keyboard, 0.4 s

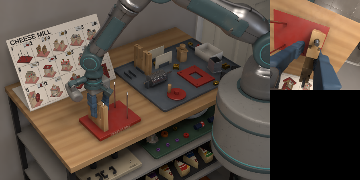R -144 1088 1340, 0 100 1, -79 1 -61, 33. Base. Camera 1165, 0 59 81, 100 -1 0

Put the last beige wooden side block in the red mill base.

> a3 r9 s2
